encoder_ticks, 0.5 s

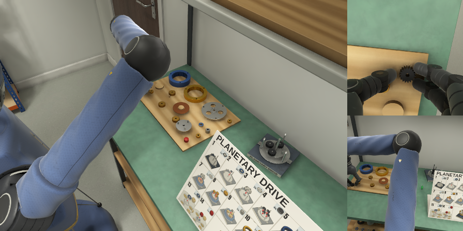R joints 130 1 -107 97 -68 37 93, 643 213 32, 0 0 -100, -9 100 0, 28, tips 0 -26 176, 15 24 178, -15 24 178. Torso joints 340. Base. Camera 293 -747 844, 34 62 -71, 87 -49 -2
3522,2054,833,3151,1272,2467,3101,28,0,-26,176,15,24,178,-15,24,178,340,0,0,2048

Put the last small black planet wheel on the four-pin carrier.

3522,2054,833,3152,1273,2466,3101,14,0,-19,176,15,16,178,-15,18,178,340,0,0,2048
